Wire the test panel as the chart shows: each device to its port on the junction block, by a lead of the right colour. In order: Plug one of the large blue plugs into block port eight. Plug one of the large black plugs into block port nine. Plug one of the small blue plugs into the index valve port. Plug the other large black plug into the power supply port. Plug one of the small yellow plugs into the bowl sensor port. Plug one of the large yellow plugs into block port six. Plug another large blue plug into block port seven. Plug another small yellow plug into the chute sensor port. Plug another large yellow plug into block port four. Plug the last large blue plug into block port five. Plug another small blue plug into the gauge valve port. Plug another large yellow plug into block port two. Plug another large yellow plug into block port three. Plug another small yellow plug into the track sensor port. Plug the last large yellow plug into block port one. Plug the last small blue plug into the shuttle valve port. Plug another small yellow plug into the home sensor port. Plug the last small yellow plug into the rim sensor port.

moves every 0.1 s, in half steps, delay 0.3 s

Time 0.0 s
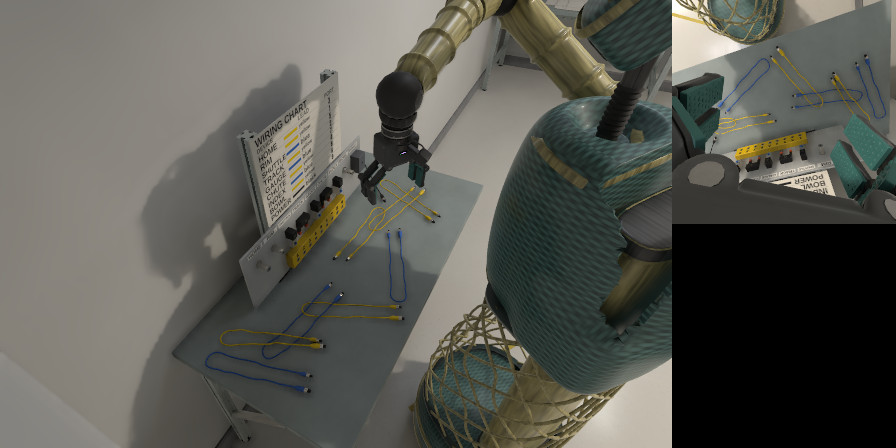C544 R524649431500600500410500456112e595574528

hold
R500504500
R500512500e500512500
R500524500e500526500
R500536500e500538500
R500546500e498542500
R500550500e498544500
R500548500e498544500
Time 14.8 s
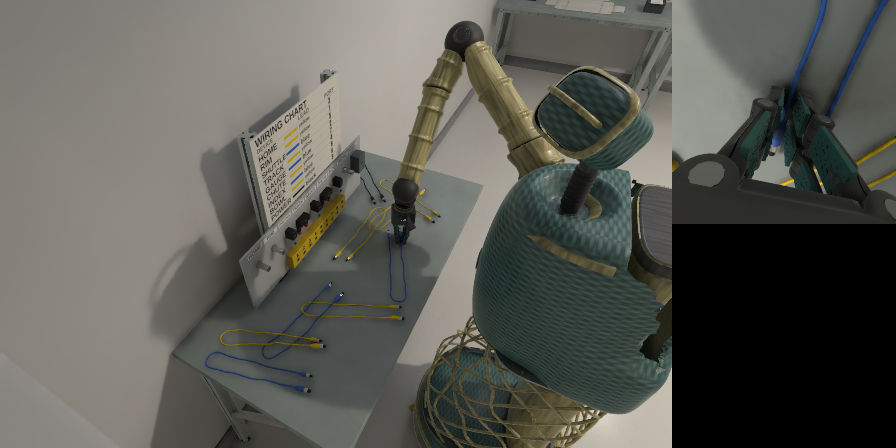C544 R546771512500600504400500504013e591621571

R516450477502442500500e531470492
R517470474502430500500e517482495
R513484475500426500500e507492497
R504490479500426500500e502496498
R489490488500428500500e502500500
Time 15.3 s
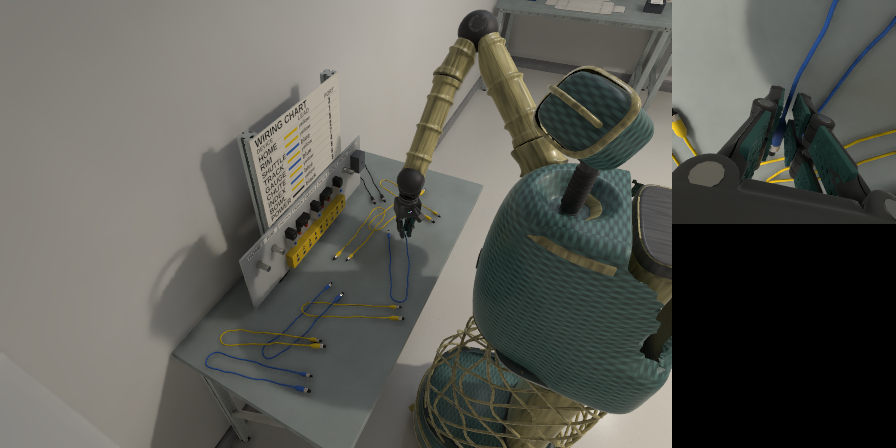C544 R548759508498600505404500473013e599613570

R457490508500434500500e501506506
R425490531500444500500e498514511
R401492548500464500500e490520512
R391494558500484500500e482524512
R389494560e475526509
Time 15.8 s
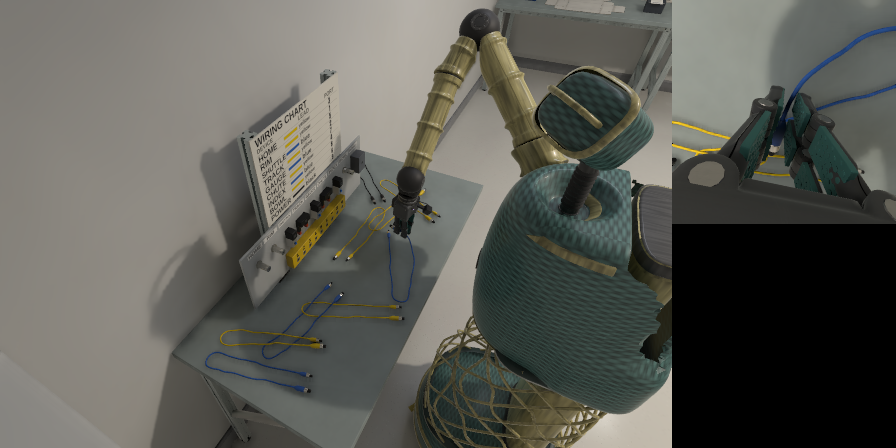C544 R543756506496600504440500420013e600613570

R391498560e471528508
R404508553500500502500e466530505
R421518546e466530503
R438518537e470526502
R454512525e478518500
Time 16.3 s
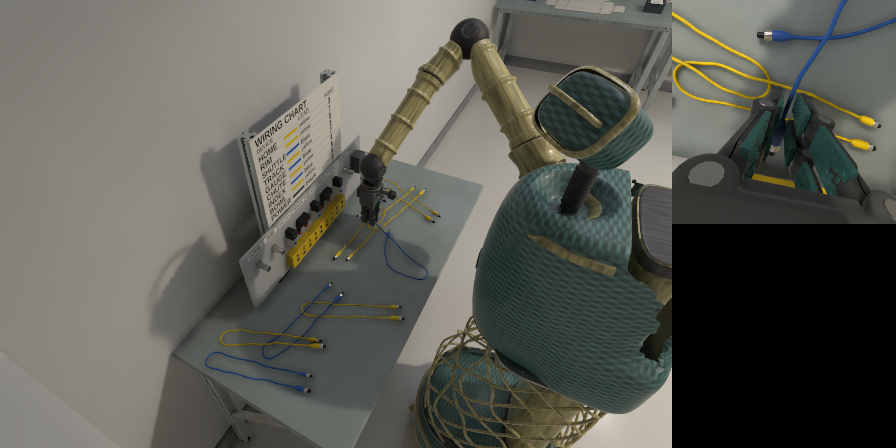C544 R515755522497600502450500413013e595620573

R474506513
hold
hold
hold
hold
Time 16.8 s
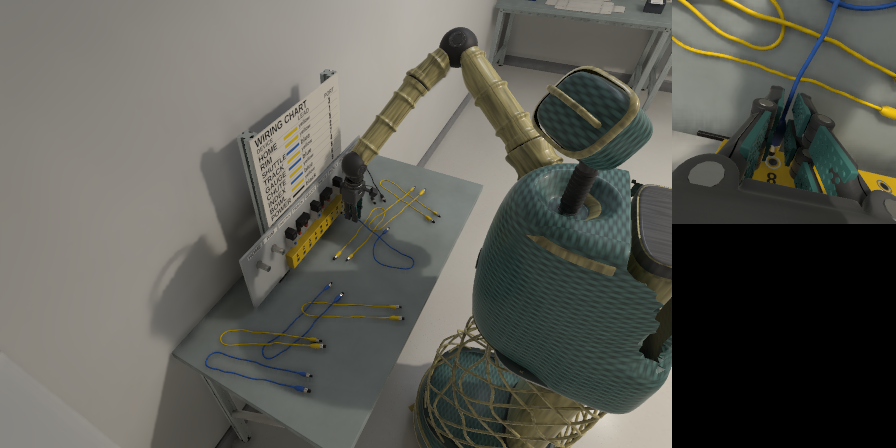C544 R502758529496600503450500413013e588626573

hold
hold
hold
R492498500
R485498497
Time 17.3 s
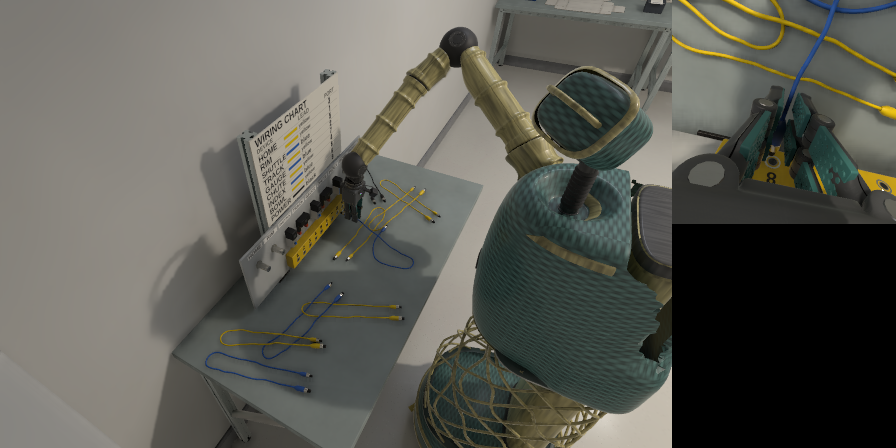C544 R502758529496600503450500413013e588626573

R485498499500498498500
R490500502
R493502505500500500500
R493504505
R491502504
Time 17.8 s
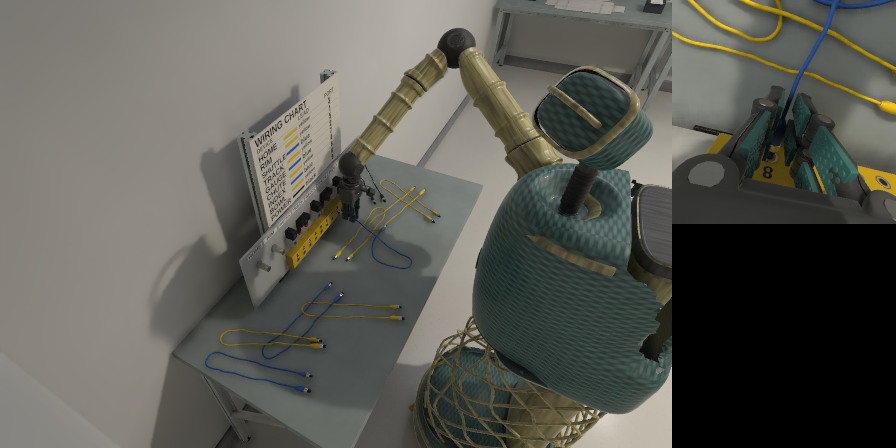C544 R500758529497600502451501413013e586626572

R491500504
R489500506
R487500507
R485500509
R483500509
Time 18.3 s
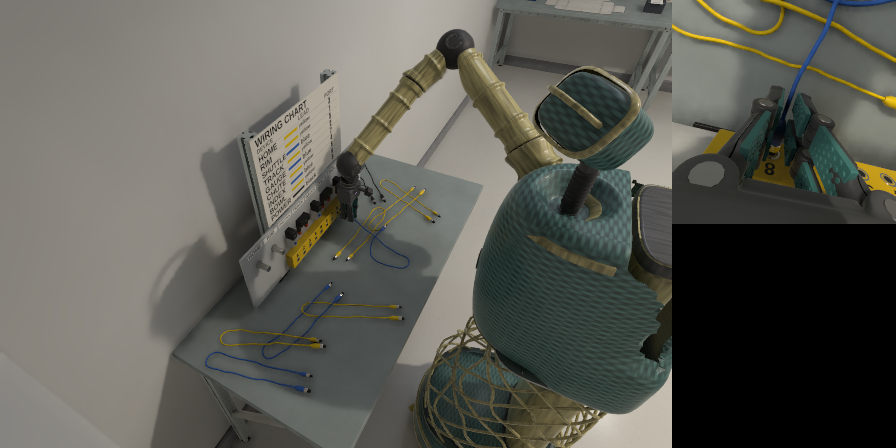C544 R498758530497600502450501413013e585627572

Re501506506
hold
hold
hold
R496498501
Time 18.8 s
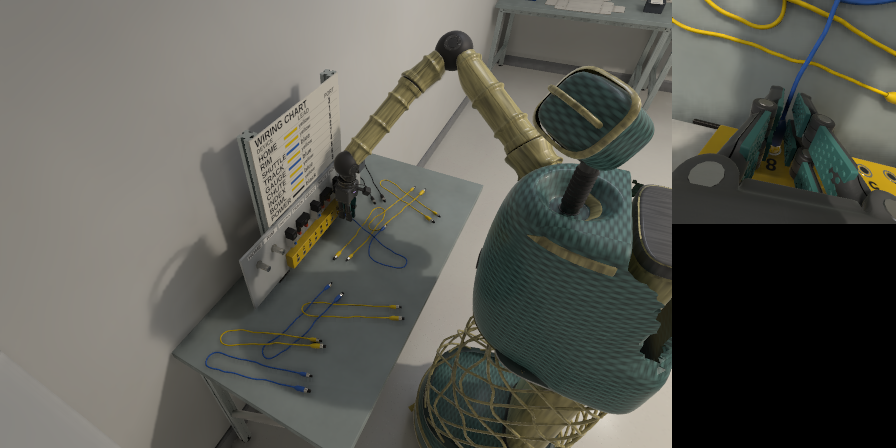C544 R497758530498600502450501413013e584628573

R502498500
R502498498
R502498498500500502500
R502498500
hold
R502498500500500500514
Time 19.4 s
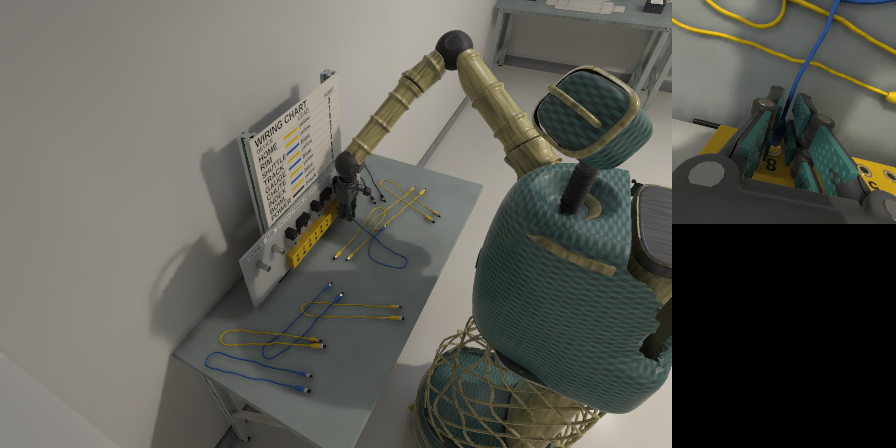C544 R497758530497600502450501413013e585628573

hold
R502498500
hold
R500500498
R500498498
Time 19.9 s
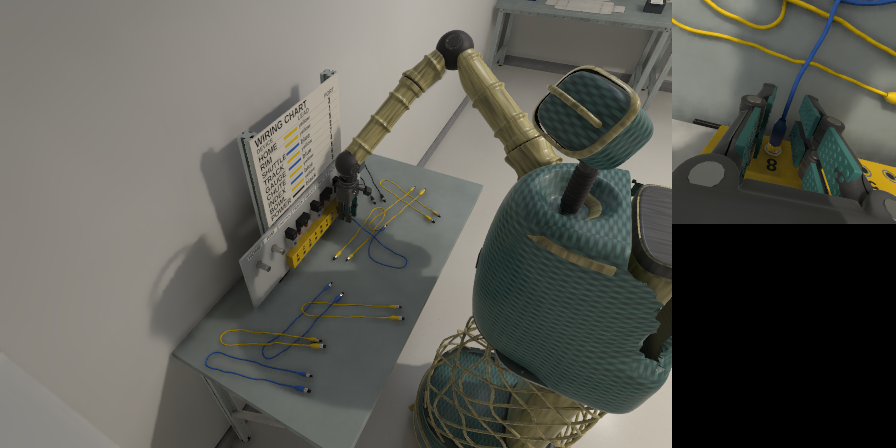C544 R497758530497600502450500413027e585628573

R502492498
R513472491
R528452486500496500500e537474503
R545456491500476500500e557484520
R556476505500452500500e563504533
R544496528500436498500e561522541
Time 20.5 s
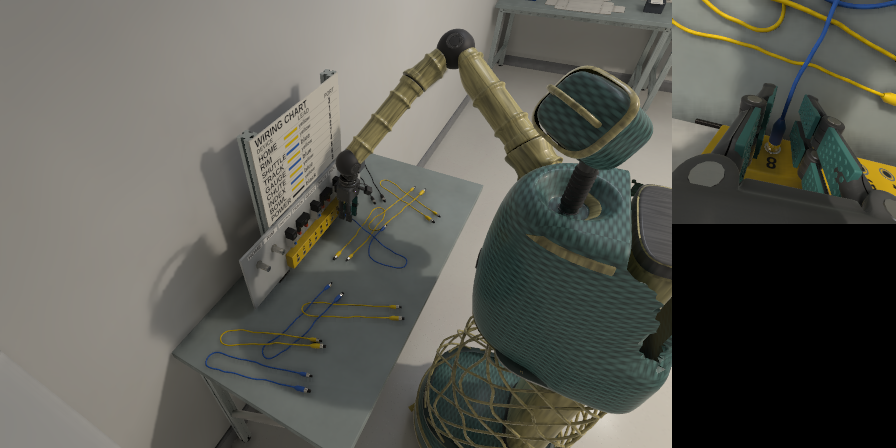C544 R498756530497600502450500413027e587626573

R527504544500428498500e553536543
R520506551500426500500e555542544
R520504553499426504500e561542543
R525502554500426508500e571540541
R527502556500426512500e581544541
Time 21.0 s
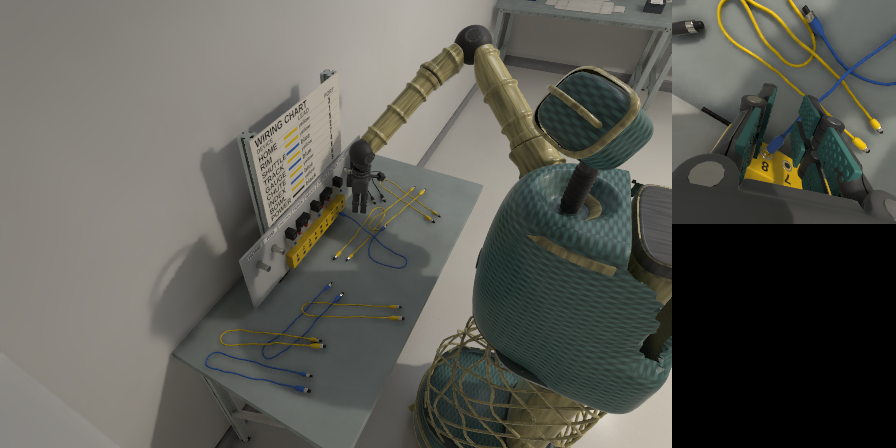C544 R509750534496600501493500400027e602628581

R529502555503424514500e587548538
R529504554505424515500e586550534
R526506552507426515500e579546528
R524508552509426515500e574546522
R520510553511426512500e563544518
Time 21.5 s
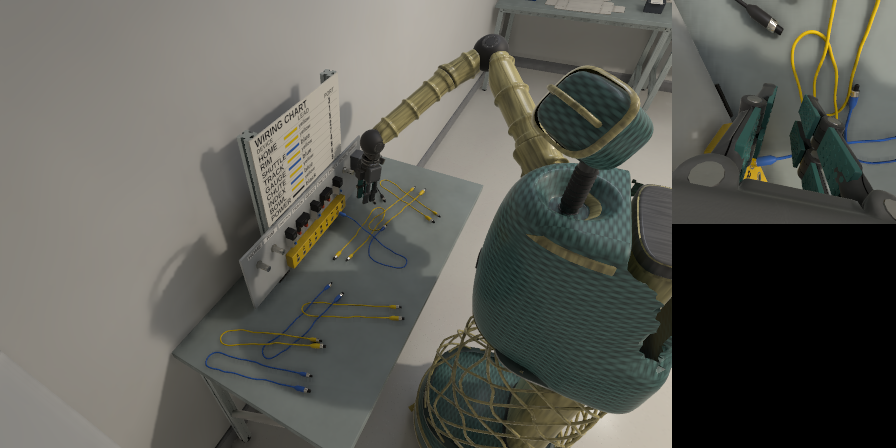C544 R516751549489599496558503419027e622640592

R520512553514426509500e549536513
R518512551515426505500e538526509
R516512550515428503500e530526506
R511510545513438504500
R508508533511452504500
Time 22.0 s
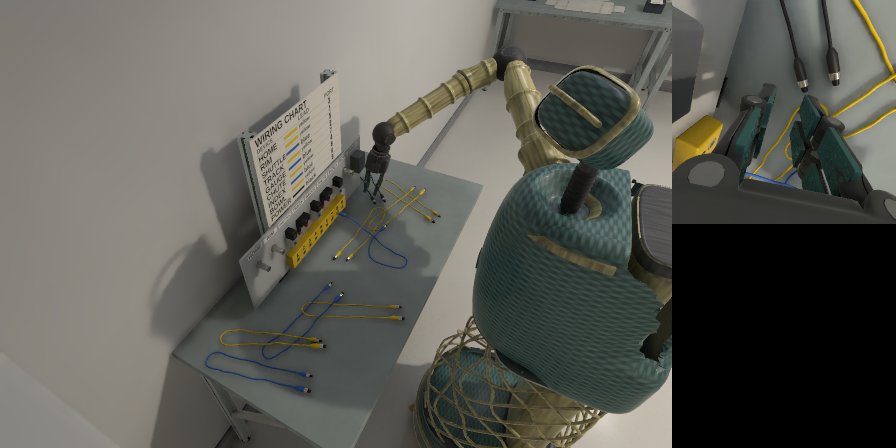C544 R522753564481598494596517475027e641652598

R503504518507472503500
R501500504
hold
hold
hold
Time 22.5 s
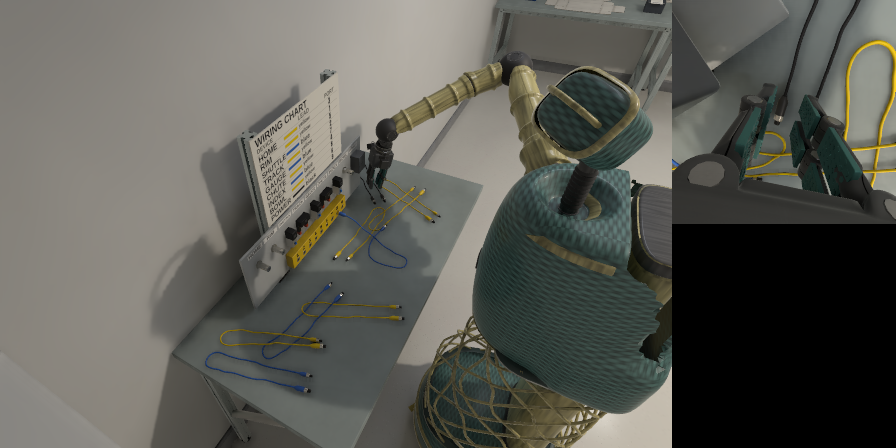C544 R525756574481598495595519526027e647657599

hold
hold
R499498496
hold
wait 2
R496526501500500500494
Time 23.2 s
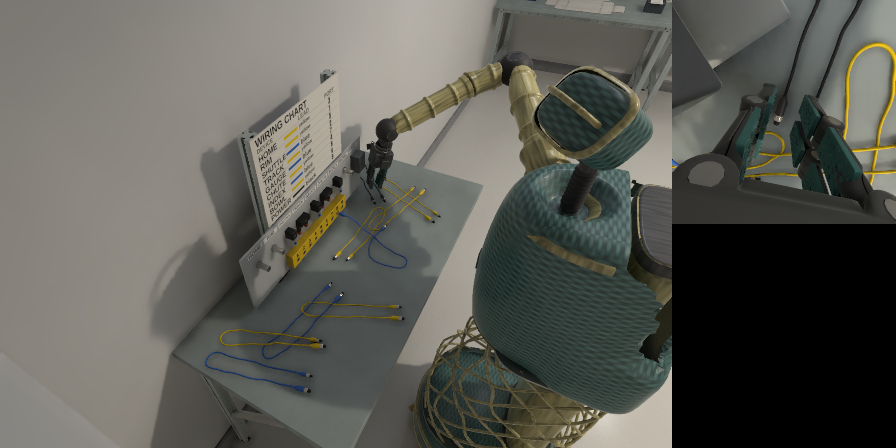C544 R525756574481598495595519526027e647657599

R492550502500500500493
R490554502e470516504
R494542499
R495532497
R495526497
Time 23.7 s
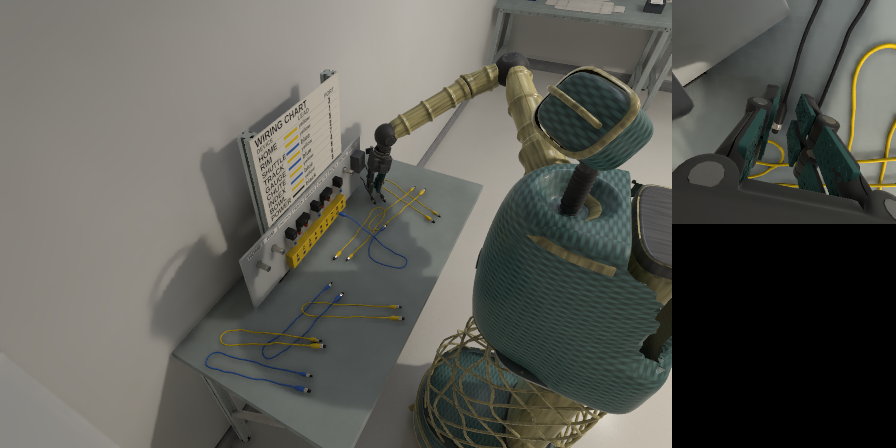C544 R524762574482598495595519526020e644657599

R495520497
R498514498
R500506500
R500504500
hold
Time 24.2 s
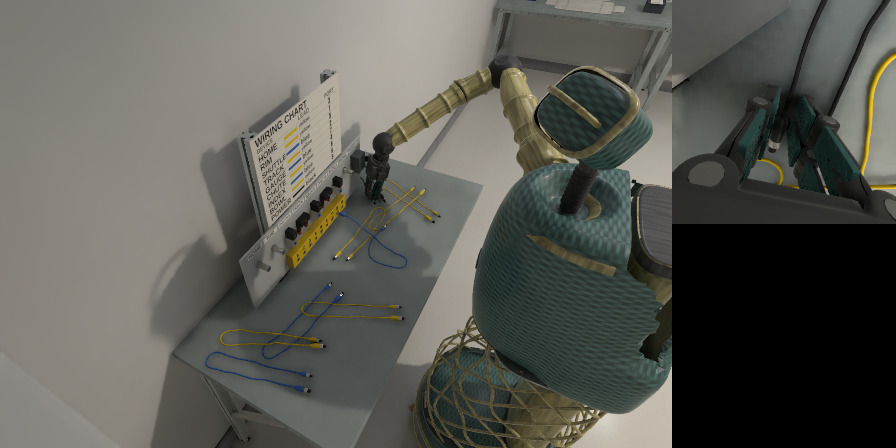C544 R523770574482598495595519526020e639659600

hold
R500504500500500500480
hold
hold
hold
hold
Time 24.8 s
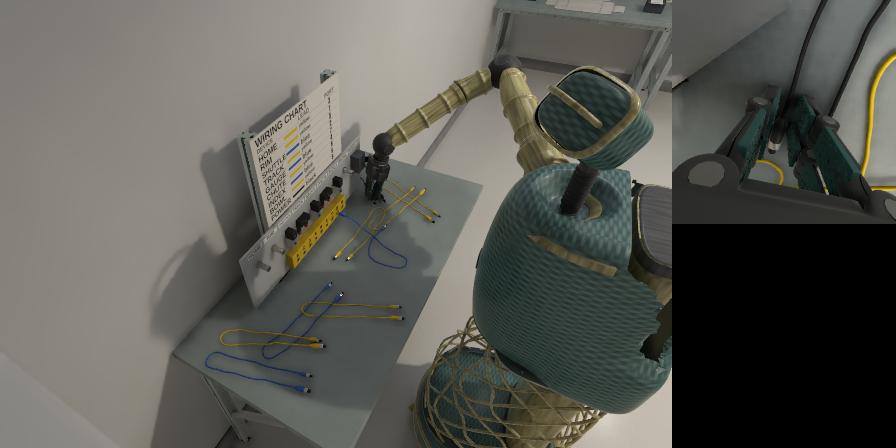C544 R523770574481598495595519526018e639659600

hold
R504474499
R510444500500502500500e532490498
R513420493498512498500e540486496
R511418484493528497500e534484495
R504442471489546496500
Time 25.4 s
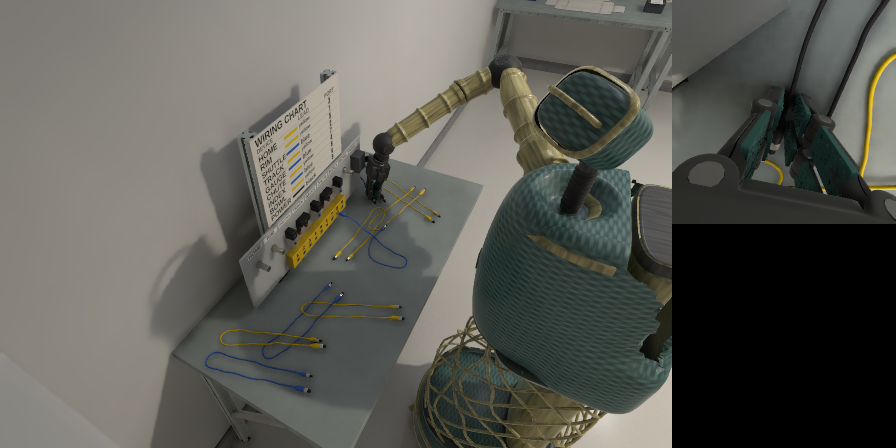C544 R523769574481598495595519526013e640659600

R499470462485562495500
R496488458483568495500
R494492456483568495500e485488497
R491494455483570495500e479486496
R489496453484570493500e470478494
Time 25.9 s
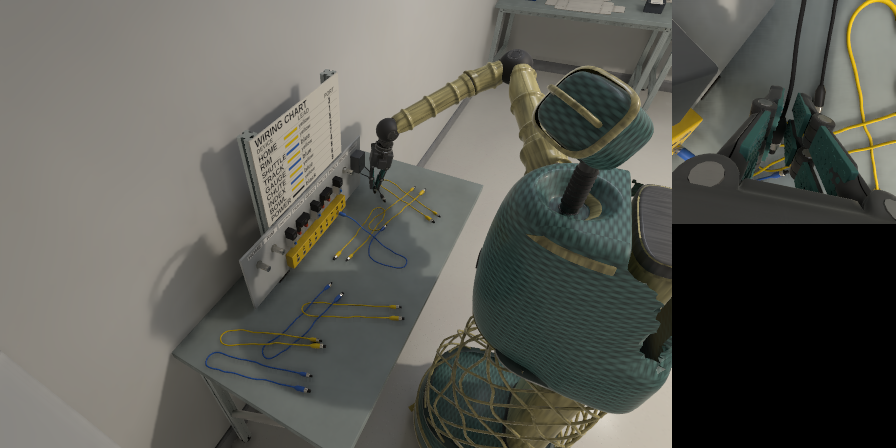C544 R525753569481598494598518493013e646654599

R487496454488570490500e459470490
R483496452490570490500e446464486
R481498453493570487500e435458482
R481500453495570487500e430456477
R483502452496570489500e432454473
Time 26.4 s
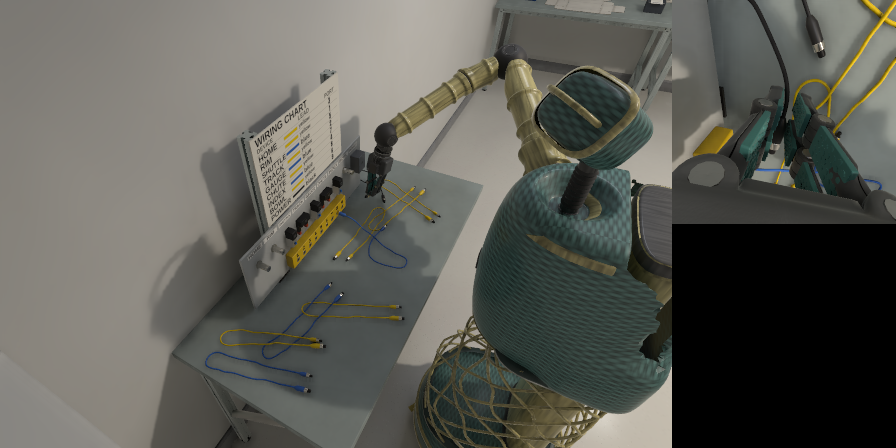C544 R523752557482598492574508433013e639649597

R483500454498570490500e433456472
R485500454499572494500e437460471
R487502456500572498500e445462470
R492502457500570500500e449464469
R492506459500568502500e447470468
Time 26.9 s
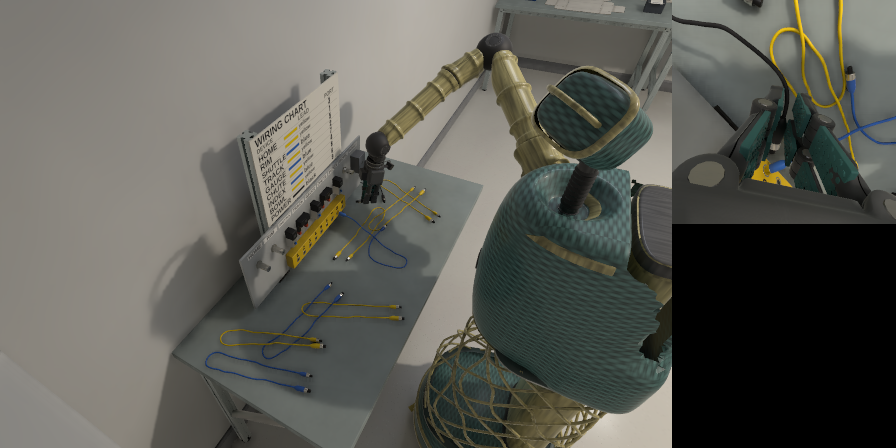C544 R518752544488599498518500402013e621637590

R479522476500554502500e442486475
R465538497500538502500e439504481
R458534512500520502500e453514491
R463518519e473516497
R478502512
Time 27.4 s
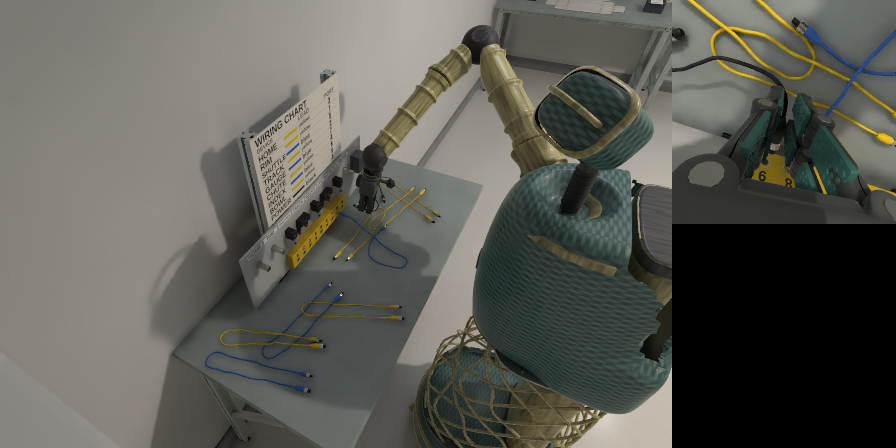C544 R514754534489599505458500409013e606628582

R493498503
R500500498500500500500
R500500500
hold
hold
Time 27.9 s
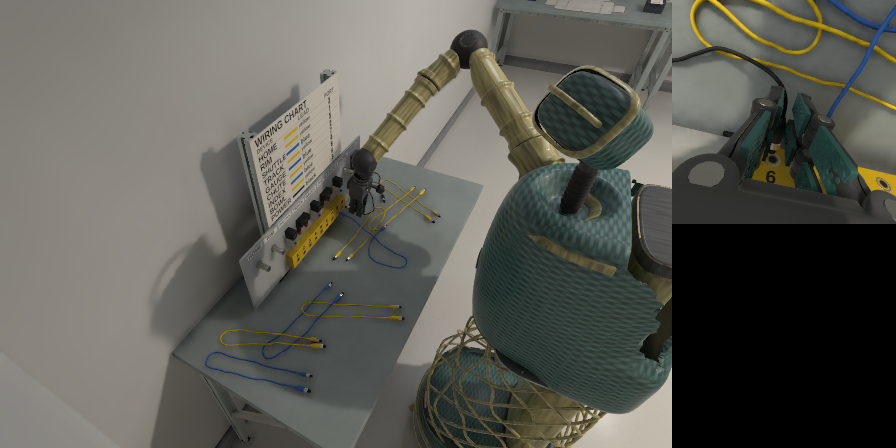C544 R507759537488599507450500413013e599631581

R495496497500500498500
R489494494499502496500
R487496498
R491498504
R493502505
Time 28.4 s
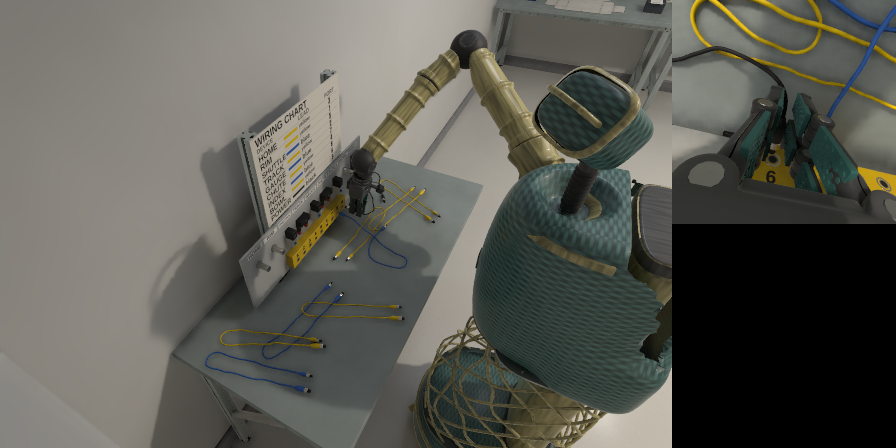C544 R506759537489599506450500413013e598631581

R493502503
R490498502
R490490502
R489488504
R487490507
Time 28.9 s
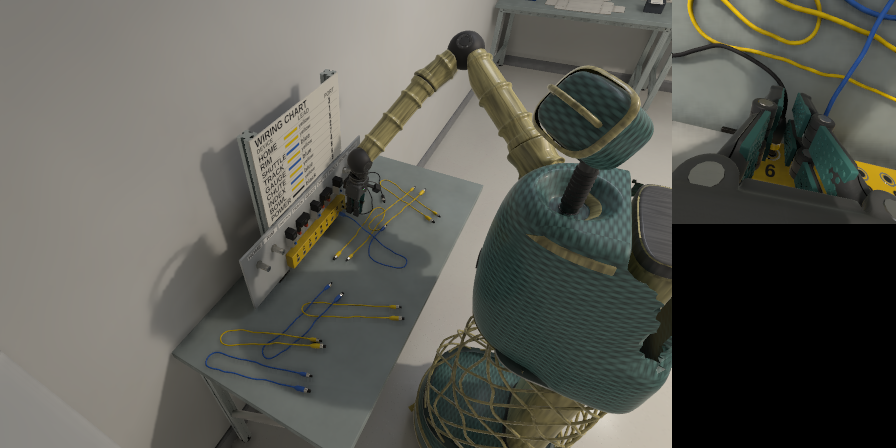C544 R504759538491599506450500414013e596631580

R485492509
R485494509
R485494507
hold
hold
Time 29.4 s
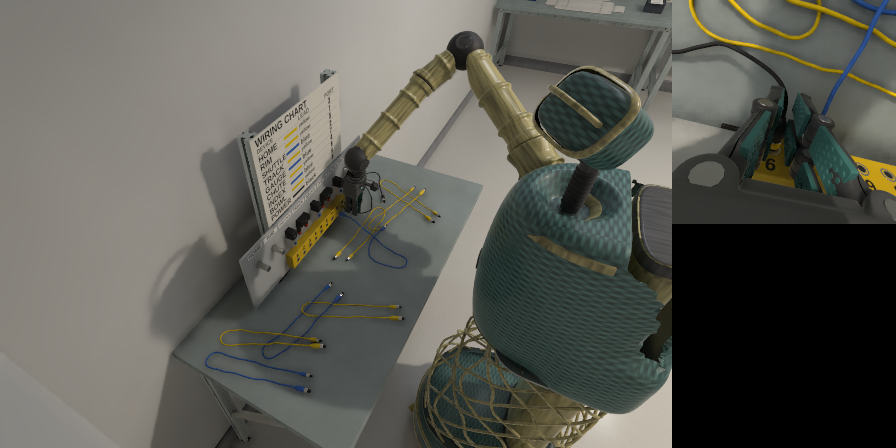C544 R502758538492600505450501414013e595632580

R498496500e507502505
R502498498
hold
R502498498
R504498499
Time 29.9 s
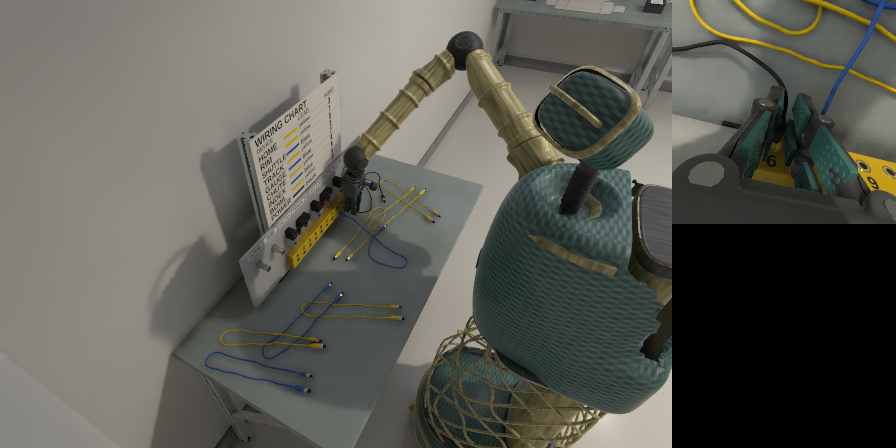C544 R502758539492600505450501414013e595632580

hold
R500498498
R500498498
hold
hold
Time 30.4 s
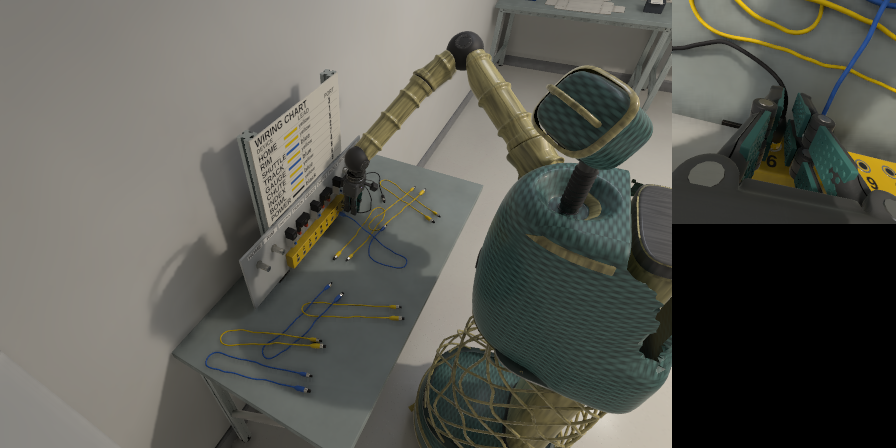C544 R502758539490599506450500413013e596632580

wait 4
R500498500500500500514
hold
R502498498
hold
R502498498
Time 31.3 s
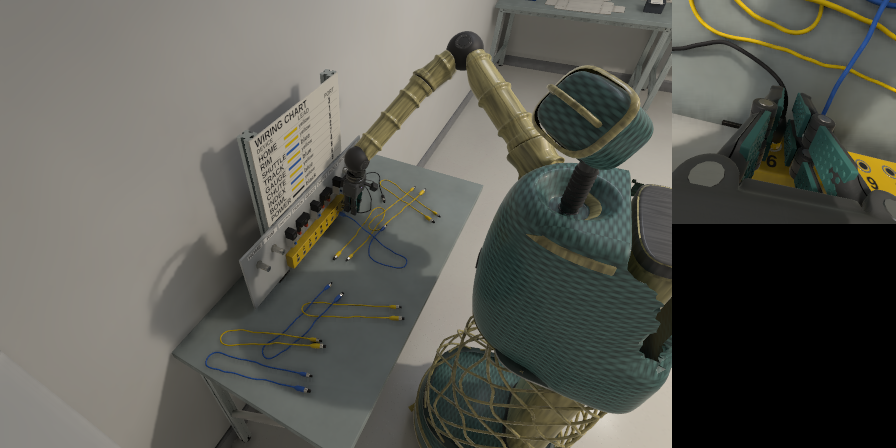C544 R502758539491599506450500414015e596632580

hold
R500498500
R507482495
R522456486500500500503
R542450476500514500503e538468497
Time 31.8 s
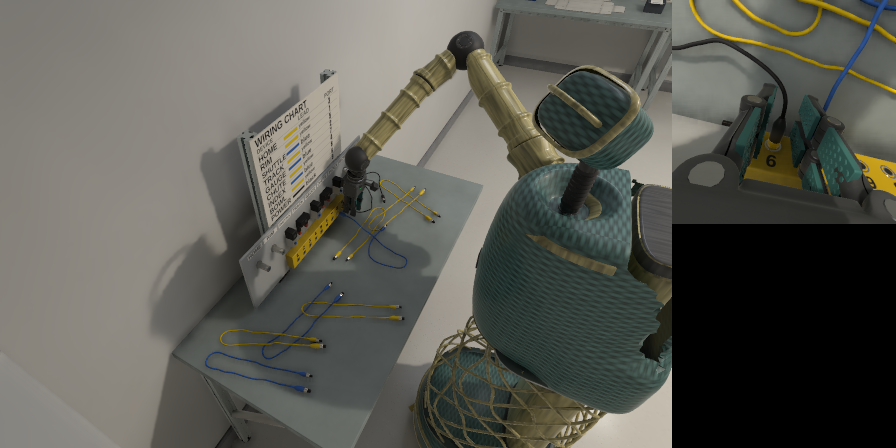C544 R502757538491599506450500414027e596631580

R561468466497536496500e534470495
R557490467495554495500e517474491
R542504476495566493504e500480488
R531508482493574493500e493484487
R527510483491576494500e496488491
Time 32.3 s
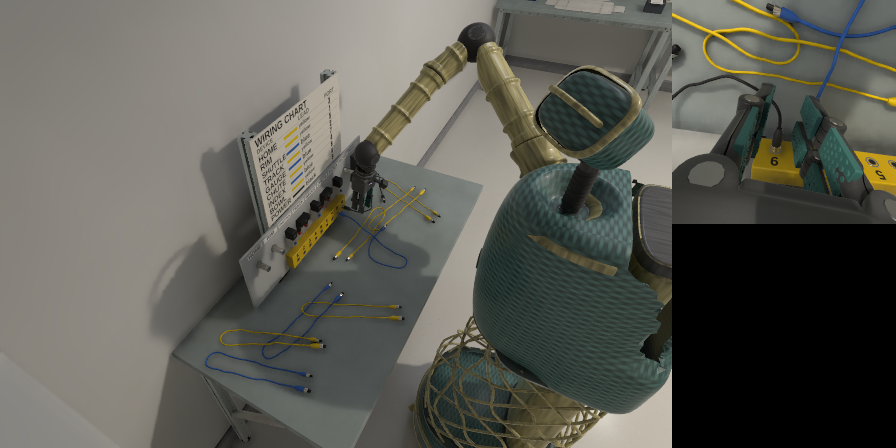C544 R512749533492600506436500424030e603625579

R528508484491574496500e500490492
R528508484491574496504e505490493
R527510483491574498500e507488495
R527510483492574500500e509486496
R526508485492574502503e511484494
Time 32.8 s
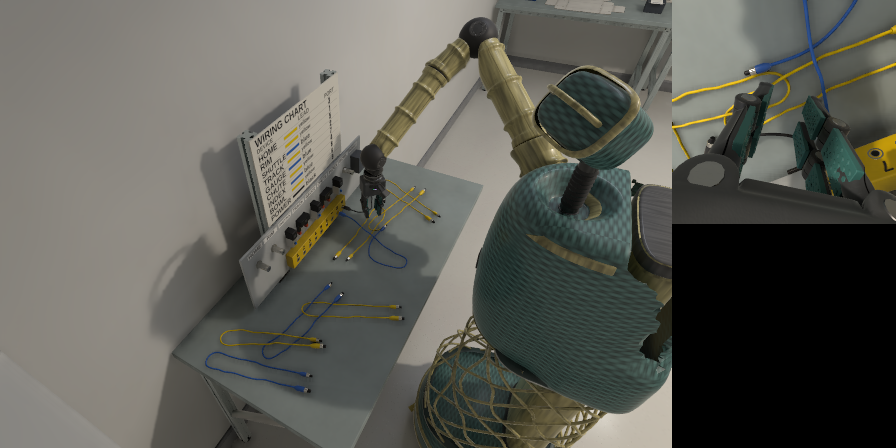C544 R520751528499600501402500481037e603621577

R526508485492572502504e513480491
R524508485492566502500e510478488
R520506486493556503500e502470477
R513504491496536503500e495468473
R507502495498516500500
